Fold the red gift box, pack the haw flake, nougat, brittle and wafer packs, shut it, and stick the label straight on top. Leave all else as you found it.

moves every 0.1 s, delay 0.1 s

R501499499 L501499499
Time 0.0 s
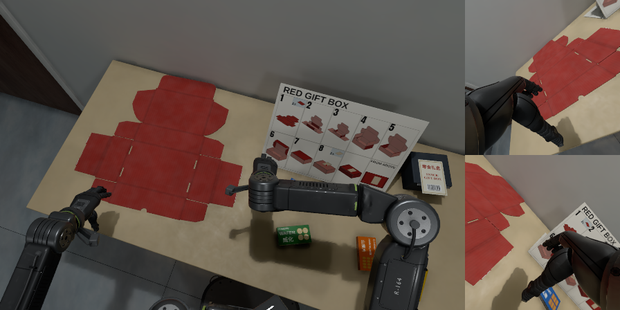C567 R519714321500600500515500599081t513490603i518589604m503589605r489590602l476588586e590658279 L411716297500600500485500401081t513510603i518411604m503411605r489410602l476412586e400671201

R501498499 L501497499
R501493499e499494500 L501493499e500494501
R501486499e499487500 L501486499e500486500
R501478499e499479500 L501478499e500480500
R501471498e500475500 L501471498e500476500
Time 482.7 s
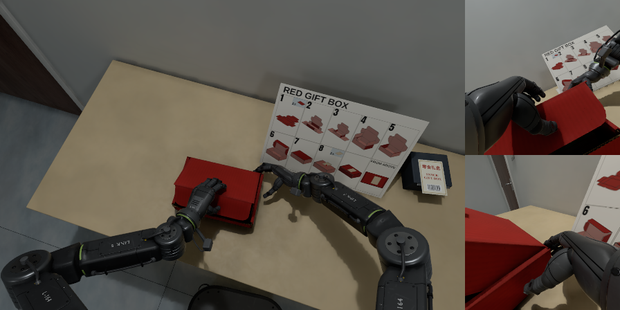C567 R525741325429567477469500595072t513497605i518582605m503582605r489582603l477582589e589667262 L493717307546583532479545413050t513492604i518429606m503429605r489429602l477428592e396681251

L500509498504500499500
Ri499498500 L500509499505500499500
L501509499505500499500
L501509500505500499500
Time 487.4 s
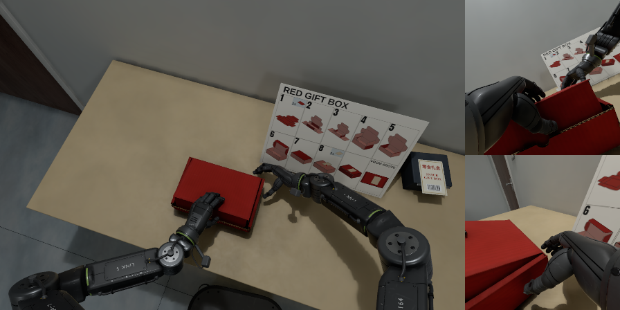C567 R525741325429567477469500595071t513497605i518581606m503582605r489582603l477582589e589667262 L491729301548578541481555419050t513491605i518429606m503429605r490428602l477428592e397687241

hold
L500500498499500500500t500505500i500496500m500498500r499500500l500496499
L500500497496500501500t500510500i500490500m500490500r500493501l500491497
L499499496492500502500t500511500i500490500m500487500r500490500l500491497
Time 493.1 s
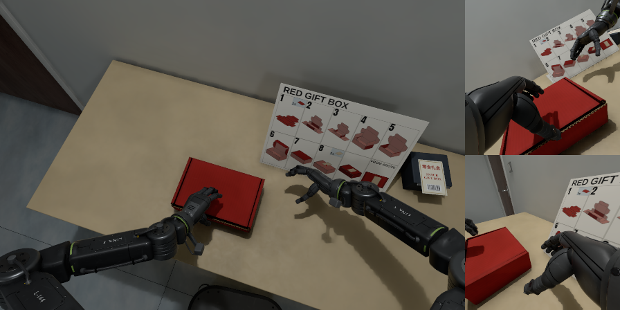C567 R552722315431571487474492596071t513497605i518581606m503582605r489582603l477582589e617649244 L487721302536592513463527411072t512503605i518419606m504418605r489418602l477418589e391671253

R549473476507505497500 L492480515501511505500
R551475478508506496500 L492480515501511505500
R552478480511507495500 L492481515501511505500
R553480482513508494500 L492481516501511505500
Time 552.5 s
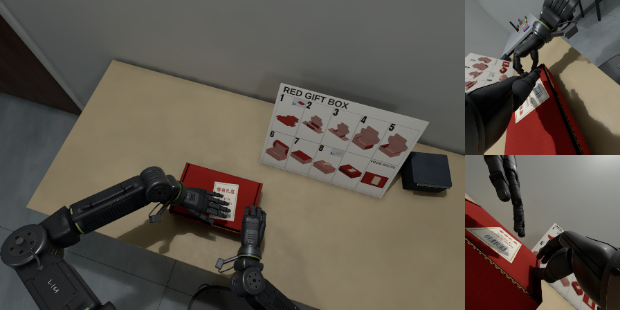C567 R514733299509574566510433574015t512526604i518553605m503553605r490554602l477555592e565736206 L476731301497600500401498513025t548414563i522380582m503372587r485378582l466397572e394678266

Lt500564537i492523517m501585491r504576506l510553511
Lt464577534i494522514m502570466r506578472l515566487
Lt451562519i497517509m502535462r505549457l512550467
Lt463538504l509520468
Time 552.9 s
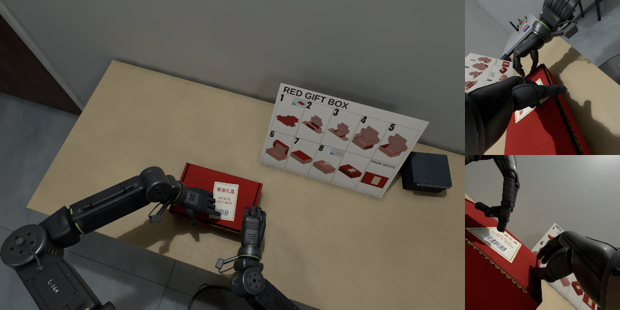C567 R514733299509574566510433574015t512526604i518553605m503553605r490554602l477555592e565736206 L476731301497600500401498513039t544483604i513404601m505460577r490461579l475460576e394678266

Rt499487501 Lt484518497m500502494l505502484
Lt492507498m500500496r500501494l501500495
L502500500t495495500i500505502r500500496
L504500499t496489497i500510499r500499497l500500499
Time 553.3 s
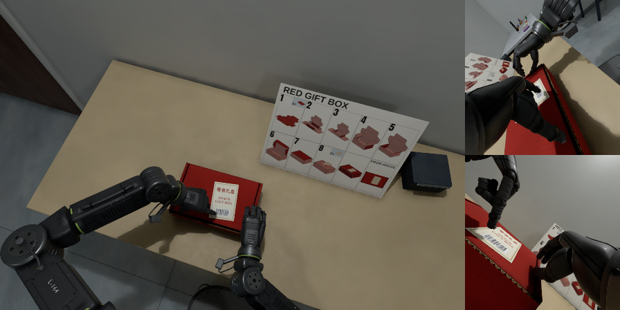C567 R514733299509574566510433574015t512526604i518553605m503553605r490554602l477555592e565736206 L476731301497600500401498513060t516510603i513411604m505463564r491467558l482467551e394678266

L507501499t498485490i499511495m500500499
L510501498t499488487i499511489
Rt500488502 L512502499t500490489i500510487
L513503499t500496495i501509492
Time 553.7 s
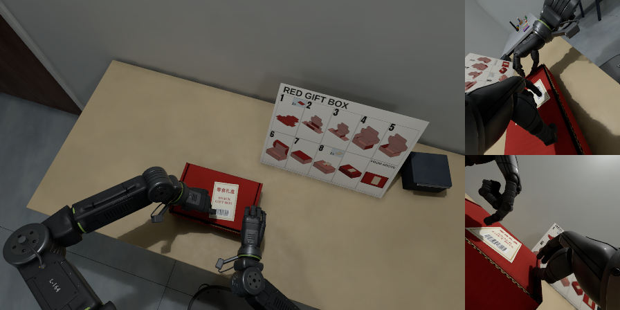C567 R514733299509574566510433574015t512526604i518553605m503553605r490554602l477555592e565736206 L479732301497600500401497513036t513493594i512427597m505463563r492466556l482467550e396679267

L514503499t500496498i500504496
L514504498i500500499
L513505498t500495499i500504499m500500499r500500499l500500499
Rt500489502 L512506498t500499500i500502500m500501500l500500499
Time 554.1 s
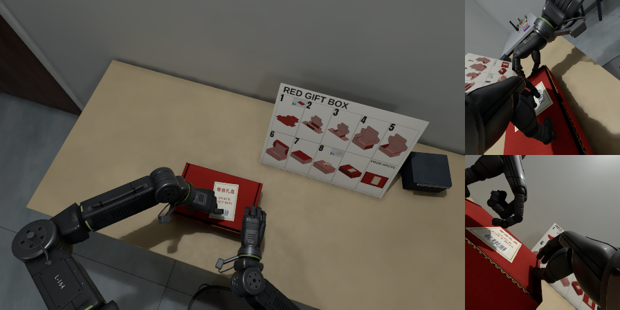C567 R514733299509574566510433574015t513526604i518553605m503553605r490554602l477555592e565736206 L483733301497600500401497513028t513488591i513432591m505463563r492466556l482467550e399681270

L511506498t500497500i500503500m500500499
L509506498t500501500i500499500m500500501l500500501
R501502500 L507506498r500500501l500500501
L505505499i500499500
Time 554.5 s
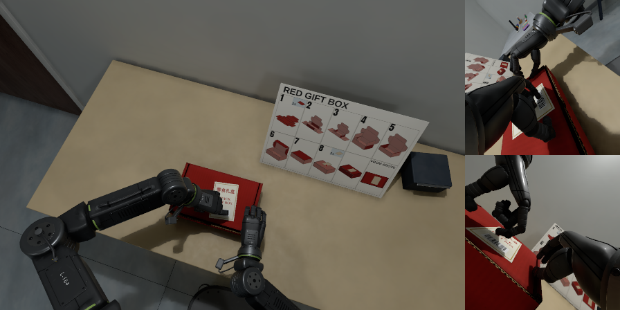C567 R514733299509574566510433574014t513526604i518553605m503553605r490554602l477555592e565736206 L486735300497600500401497513025t513486591i513435591m505463562r492466555l482467550e401683271

L504503499
R501503500 Lm500500499
hold
hold
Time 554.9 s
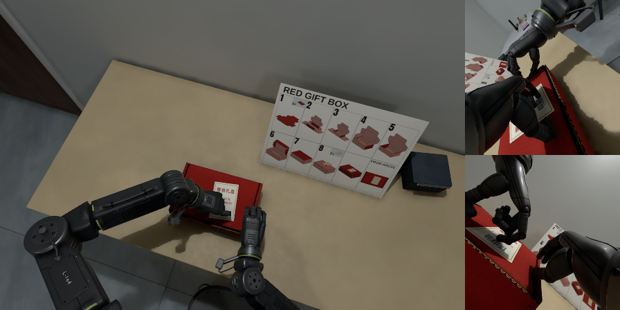C567 R514733299509574566510433574014t513526604i518553605m503553605r490554602l477555592e565736206 L487736300497600500401497513026t513487591i513434591m505463562r492466556l482467550e401683271

hold
L500500500
L500502500500501499500
L501503500500501498500
L501504499
L501504499500500498500
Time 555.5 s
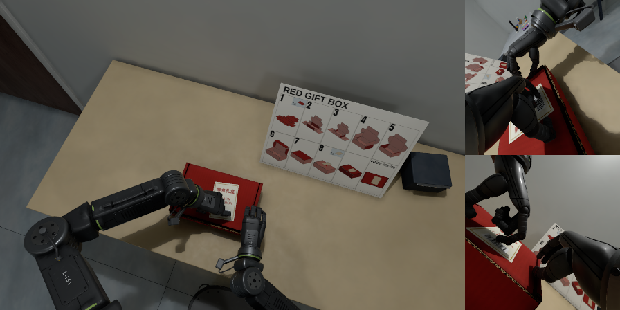C567 R514733299509574566510433574014t513526604i518553605m503553605r490554602l477555592e565736206 L487737300499600500401499513026t513487591i513434591m505463562r492466556l482467550e401684271

L501505499500500498500
hold
L501503500
hold
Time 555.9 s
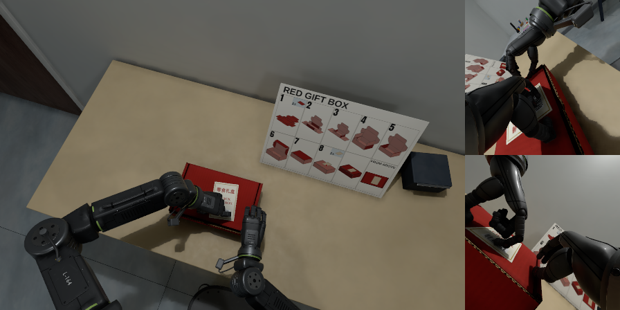C567 R514733299509574566510433574014t513526604i518553605m503553605r490554602l477555592e565736206 L488739300501600500401501514026t513487590i513434591m505463562r492466556l482467550e401684271

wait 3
Li499500501
hold
hold
Rt499489502 L500501500
L500501500500500500500
hold
Li499500501
Rt499488502
hold
hold
L500502500500500500500i499499501
L500502500500500499500
L500503500500500498500
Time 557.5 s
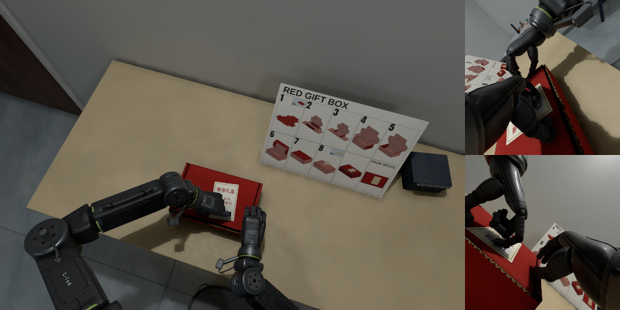C567 R514733298509574566510433574014t513526604i518553605m503553605r490554602l477555592e565736206 L488738300502600500401502514026t513487590i513435591m505463562r492466556l482467550e401685270

L500503499500500498500
L500503499500500498500
L500502500
Rt499487502 Li500499501
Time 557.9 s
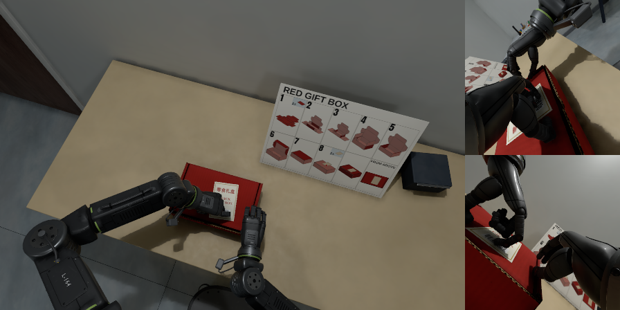C567 R514733298509574566510433574014t513526604i518553605m503553605r490554602l477555592e565736206 L488738300505600500401504514025t513487590i513434592m505463562r492466556l482467550e400685270

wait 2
L501501500
hold
Lt501501501
Rt499487501 L500502499i500499500
hold
Li499499500
hold
R501502500t499487502
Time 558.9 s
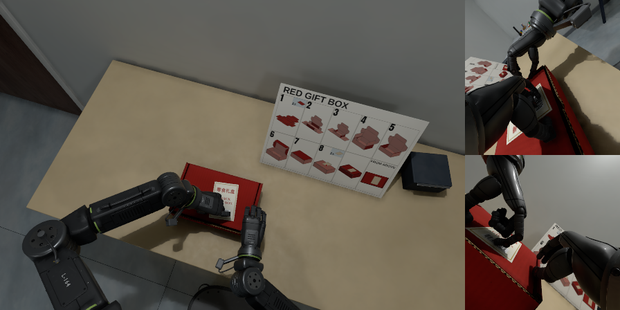C567 R514733299509574566510433574015t513526604i518553605m503553605r490554602l477555592e565736206 L488738300505600500401505514025t513486590i513434591m505463562r492466556l482467550e400685269

hold
Li500500499
R501503500 Lt501502501
L501501499
L502501499
L504501499
L505501499
L505501499
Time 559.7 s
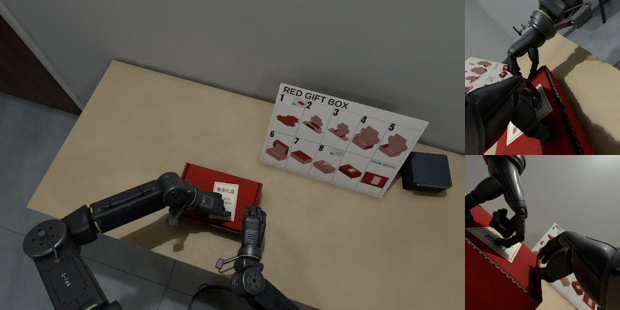C567 R514733299509574566510433574014t512526604i518553605m503553605r490554602l477555592e565736206 L488738300505600500401505514027t513488591i513434591m505463562r492466556l482467550e401685270

L505502499
L505501499
L505501498
Lt500499500
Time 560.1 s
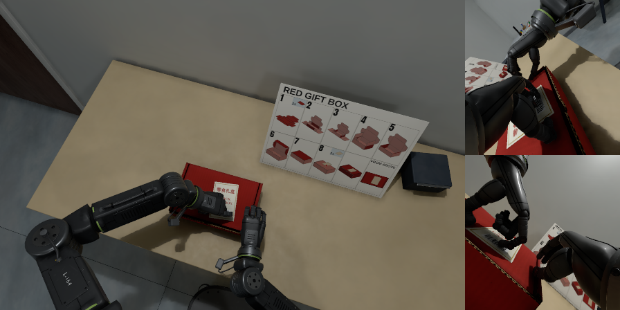C567 R514733299509574566510433574014t512526604i518553605m503553605r490554602l477555592e565736206 L489738300505600500401505514027t514488591i513434591m505463562r492466556l482467550e401685270

L504501499
L503501499
L503501499t500499500
L503501499
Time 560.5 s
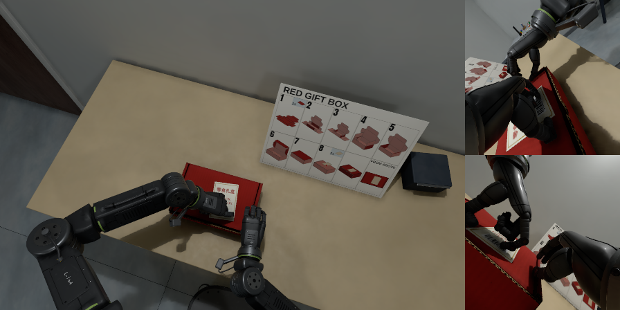C567 R514733299509574566510433574014t512526604i518553605m503553605r490554602l477555592e565736206 L490738300505600500401505514027t514488591i513434591m505463562r492466556l482467550e402685271

Rt500487502
L504501499
Lt499498500
L504501498
L501500500500500500500t499497500
hold
L501500500t500496499
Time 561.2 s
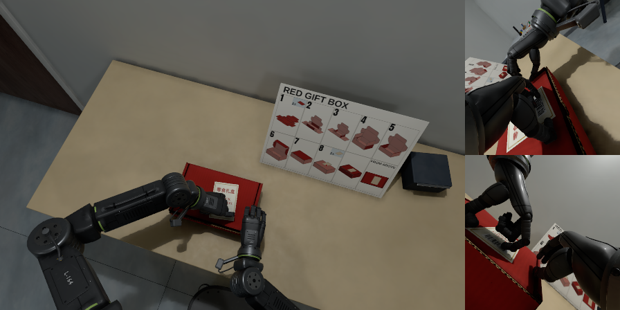C567 R514733299509574566510433574014t512526604i518553605m503553605r490554602l477555592e566736206 L490738300504600500401504514028t514489591i513434591m505463562r492466556l482467550e402686271

Rt500487501
Lt500496499
hold
L502499499
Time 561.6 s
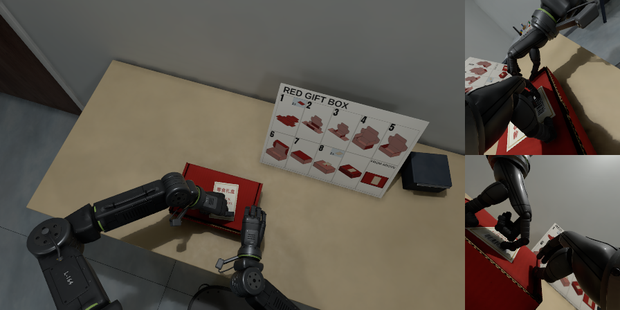C567 R514733299509574566510433574015t513526604i518553605m503553605r490554602l477555592e566736206 L490738300505600500401505514026t514487591i513434591m505463562r492466556l482467550e402685271

hold
L502498499t500496499
Rt501488502
hold
L502498499
Lt501497498
L503497499
Lt499501500
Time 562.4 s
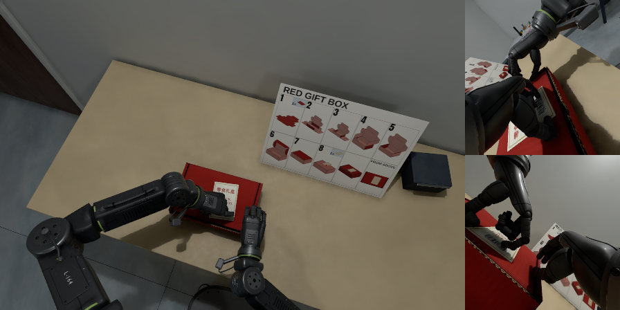C567 R514733299509574566510433574015t513526604i518553605m503553605r490554602l477555592e566736206 L490738300505600500401505514024t515485590i513434591m505463562r492466556l482467550e402685271

Rt500488503 L501498499t498502501
hold
L500498499
Rt500488502 Lt500501500
